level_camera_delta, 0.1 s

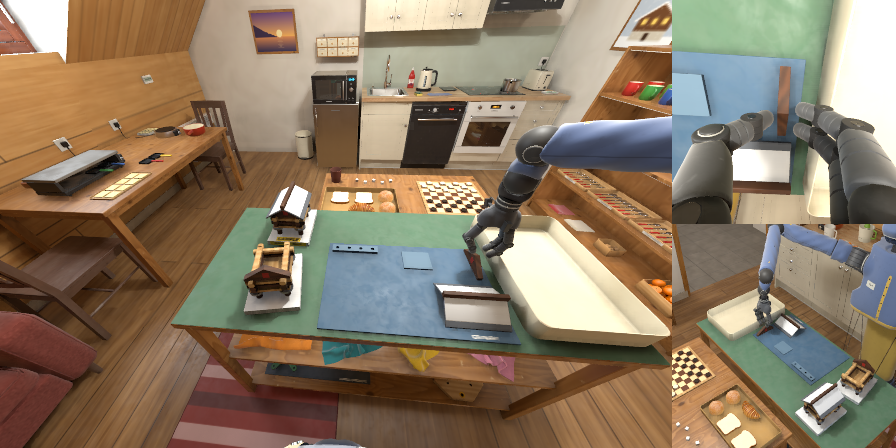R 477 567 521, 0 100 0, 100 0 -9, 27, tips 0 -26 176, 15 24 178, -15 24 178. Base. Camera 1479, -2 65 76, 100 3 0

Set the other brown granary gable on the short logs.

R500504500500500500499t500499500i500499500m500499500 B500500500
